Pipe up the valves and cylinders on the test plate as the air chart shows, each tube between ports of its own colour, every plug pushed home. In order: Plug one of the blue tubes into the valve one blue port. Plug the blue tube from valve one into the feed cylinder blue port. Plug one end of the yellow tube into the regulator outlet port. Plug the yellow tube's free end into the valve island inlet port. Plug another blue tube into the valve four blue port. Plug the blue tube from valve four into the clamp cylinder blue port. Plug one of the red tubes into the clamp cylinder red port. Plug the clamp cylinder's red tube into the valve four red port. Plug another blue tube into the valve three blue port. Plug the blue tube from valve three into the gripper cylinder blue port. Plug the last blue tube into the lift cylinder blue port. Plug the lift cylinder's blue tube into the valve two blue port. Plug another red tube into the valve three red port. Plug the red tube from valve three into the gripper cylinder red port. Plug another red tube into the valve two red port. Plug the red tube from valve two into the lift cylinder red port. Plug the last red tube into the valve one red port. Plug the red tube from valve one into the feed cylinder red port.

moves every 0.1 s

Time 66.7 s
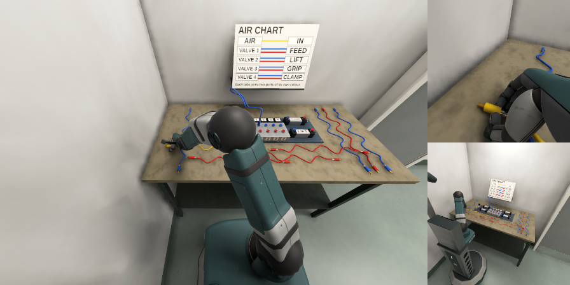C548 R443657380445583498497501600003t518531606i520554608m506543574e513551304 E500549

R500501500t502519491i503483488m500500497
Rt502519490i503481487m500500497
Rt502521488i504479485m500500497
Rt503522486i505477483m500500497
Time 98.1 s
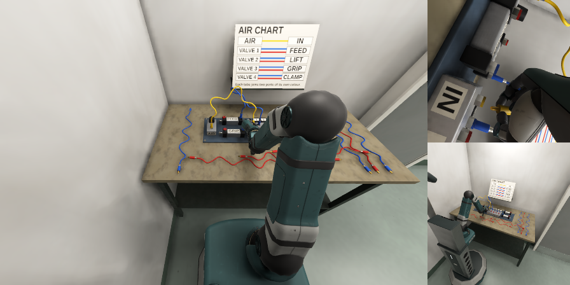C548 R562634406561534572428486568000t510537604i519557607m506546562e549542302 E500549

R500494500m500499500
Ri502491495
hold
hold
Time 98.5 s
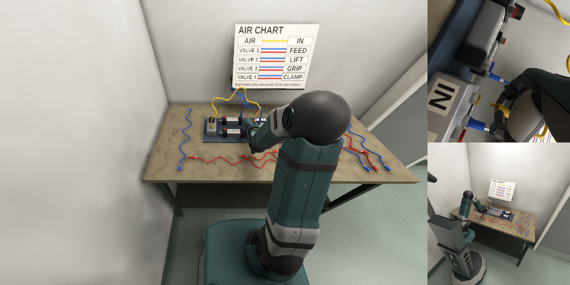C548 R562633406561534572428486568000t514536605i519558608m506545562e549541301 E500549

hold
hold
hold
R498493496495499497500
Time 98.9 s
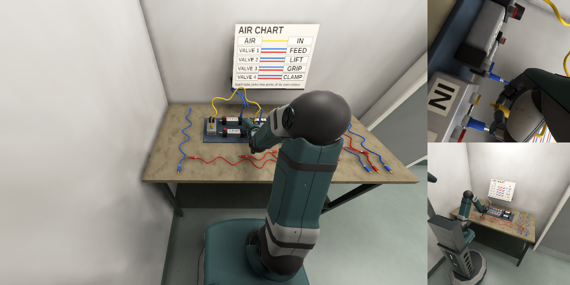C548 R562633406561534572428486568000t514536605i519558608m506545562e549541301 E500549

R496487491488497493500t501508496m500500501
R495490485480495489500t501509496i501489494
R495500482474493487500t502511494i502487492
R495507481471491486500t503513493i503485490
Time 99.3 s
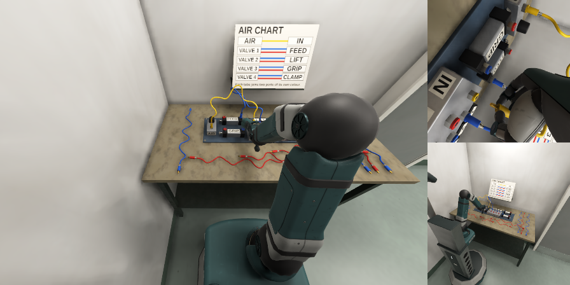C548 R560630401562542566423513563000t512536604i518557608m506545563e548536289 E500549

R496510480470490486500t504515492i504484489
R497511480470488487500t505517490i503483488
R499512481470487488500t506519489i503481487
R500512481470486489500
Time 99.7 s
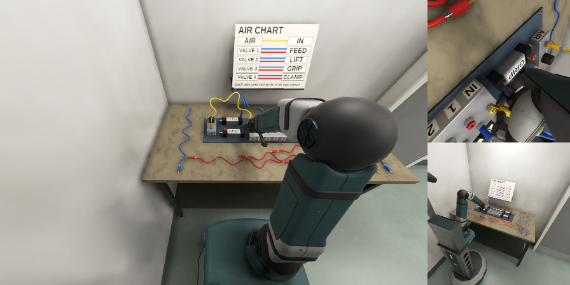C548 R559635392561556556421550537000t511537604i519556607m506545563e548535285 E500549

R502512481470485490500
R503512482470484492500
R505511483470484494500
R506510483470483495500
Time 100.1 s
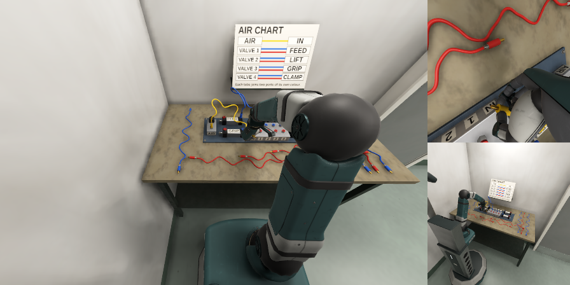C548 R559640384557569544425566494000t510537604i519556607m506545563e548537291 E500549

R507509484470482497500
R508508485470483500500
R509508486469483502500
R510508487470483504500
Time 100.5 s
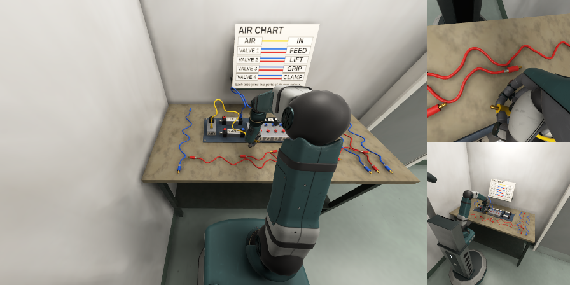C548 R562643377551581528432558455000t510537604i519556607m506545563e549542303 E500549

R510508487470484506500
R509508489471485508500
R509509491472487510500
R507513493476489510500
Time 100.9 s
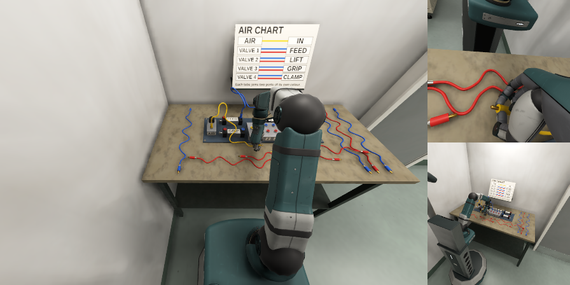C548 R565646371538592503443526422000t510537604i519556607m506545563e553553317 E500549

R505518494481492509500
R503520497488495506500
R501518499t507514492i502485490m500501499
R500515500t507511495i502488493m500501498
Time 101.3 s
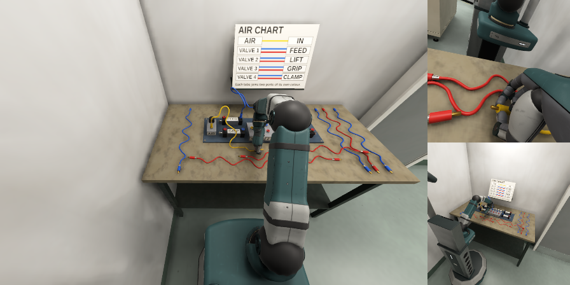C548 R567653368528595484450501414000t510537604i519556607m506545563e555562326 E500549

R499511500t506507497i501492495
Rt505506497i501492495
R500502500m500500501
hold
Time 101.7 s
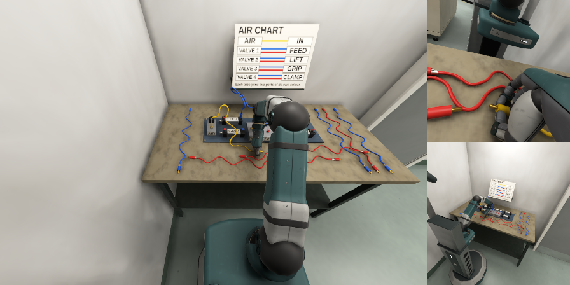C548 R567656369529594484450501414000t512537604i519558608m506546561e555563327 E500549

R500501500
hold
Rt502504498i501495497
Rt500501500i500499500
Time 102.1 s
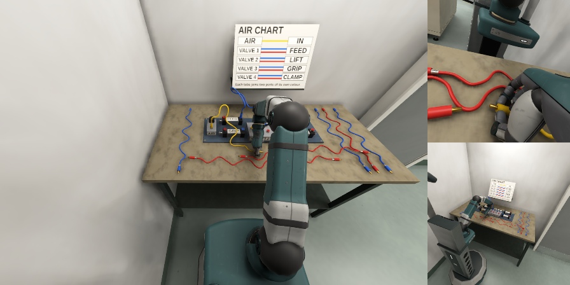C548 R567657369529595484450501414000t512537604i519558608m506546562e555563327 E500549

Rt500498500i500502500
Rt500495502i500503500
Rt500491500i499508499m500499502
Rt503490501i499509499m500499505
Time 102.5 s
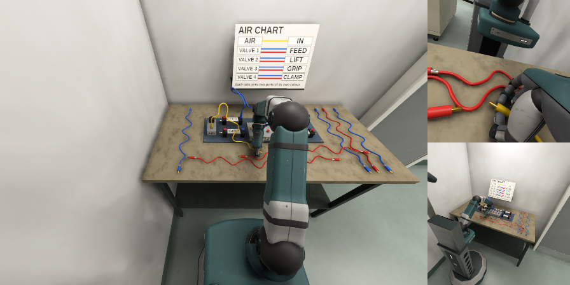C548 R567657369529594484450501414007t512532605i519562608m506546562e555563327 E500549

Rt505490502i499506500m500499506
Rt504497501i499502500m500500506
R500496500t502501501m500500506
R500487500t501503500m500499505
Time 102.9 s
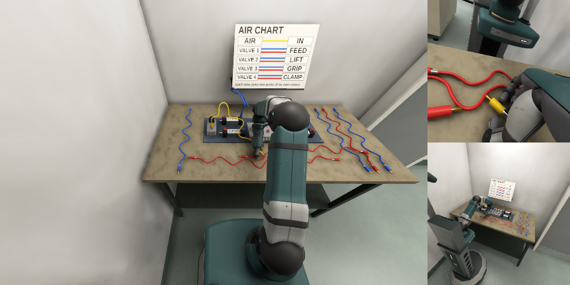C548 R567656368529594484450501414017t516525606i517568608m506545570e555563327 E500549

R501478500m500499504
R501473500
R501472500499500500500
R500476500
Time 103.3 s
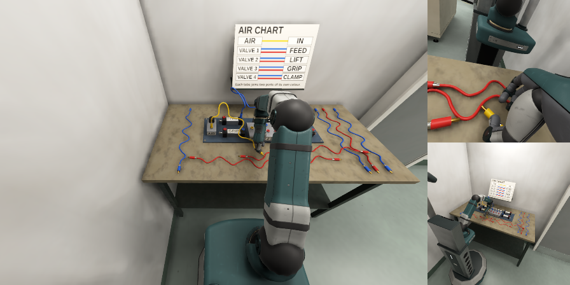C548 R567646369528595484450501414014t517527606i517568608m506544574e555559324 E500549

R500483500
R500492500
hold
hold
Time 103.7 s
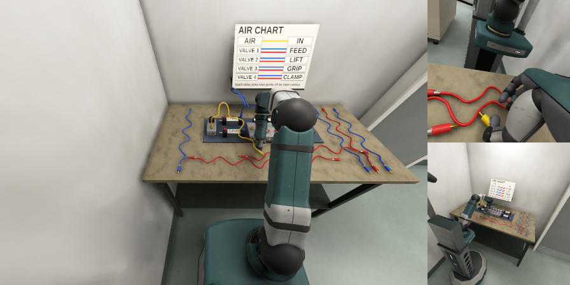C548 R567642369528594484449500414014t517527606i517568608m506544574e554558322 E500549

R500500500
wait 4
R495500499500502497500i500498500
R491502497500505493500t501506498i501494498m500500498
R490508499497509489500t501502499i501497499m499500500
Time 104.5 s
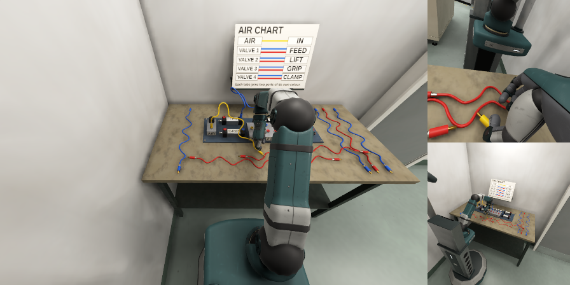C548 R566642368532593482447502415012t517528606i517566607m506544573e553558322 E500549

R493514503494512487500t501508497i501492497m500500498
R498516506492511489500t500498501i500502501m500500502
R503513506493509493500
R504507503496505496500m500500502
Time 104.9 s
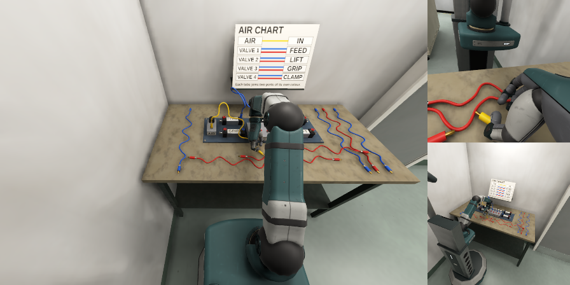C549 R564647369541586470436504423007t518531605i518563606m506543573e553565329 E500549

hold
R500500500500500500500
hold
R500501500
